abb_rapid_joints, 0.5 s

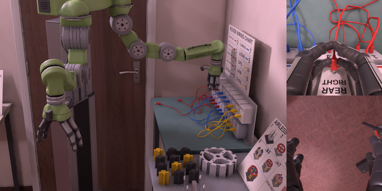R joints 63 6 87 23 111 158 44, 296 -617 297, 0 0 -100, 100 7 0, 126, tips 18 -74 147, 18 74 147, -18 74 147, -18 -74 147. L joints 37 31 38 30 45 -128 -51, 518 533 159, -5 -3 -100, -51 86 0, 0, tips 19 1 146, 18 -5 147, -18 -11 146, -18 12 146. Torso joints 822. Base. Camera 1062 -1501 918, -41 83 -37, 89 45 1
T_ROB_R: MoveAbsJ [63.0,5.6,87.5,23.4,111.0,158.3,43.9], vmax, fine, tool0;
T_ROB_R: g_MoveTo 126.1;
T_ROB_R: Set_thumb [18.4,-73.9,146.7];
T_ROB_R: Set_index [18.4,73.7,146.7];
T_ROB_R: Set_middle [-18.4,73.7,146.7];
T_ROB_R: Set_ring [-18.4,-73.7,146.7];
T_ROB_L: MoveAbsJ [37.3,31.4,37.9,29.6,45.1,-127.8,-51.1], vmax, fine, tool0;
T_ROB_L: g_MoveTo 0.0;
T_ROB_L: Set_thumb [18.8,0.8,145.6];
T_ROB_L: Set_index [18.4,-5.1,147.3];
T_ROB_L: Set_middle [-18.4,-11.3,145.8];
T_ROB_L: Set_ring [-18.4,11.7,145.8];
Set_torso [822.0];
Set_base [0.0,0.0,0.0];

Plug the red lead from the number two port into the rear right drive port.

T_ROB_R: MoveAbsJ [63.0,5.6,87.4,23.4,111.0,158.3,44.0], vmax, fine, tool0;
T_ROB_R: Set_thumb [18.4,-73.8,146.7];
T_ROB_R: Set_index [18.4,73.6,146.7];
T_ROB_R: Set_middle [-18.4,73.6,146.7];
T_ROB_R: Set_ring [-18.4,-73.6,146.7];
T_ROB_L: MoveAbsJ [37.2,33.9,34.4,30.5,45.0,-127.7,-51.0], vmax, fine, tool0;
T_ROB_L: Set_thumb [18.5,-27.0,125.7];
T_ROB_L: Set_index [18.4,37.0,113.4];
T_ROB_L: Set_middle [-18.4,29.6,117.8];
T_ROB_L: Set_ring [-18.4,-29.2,117.9];
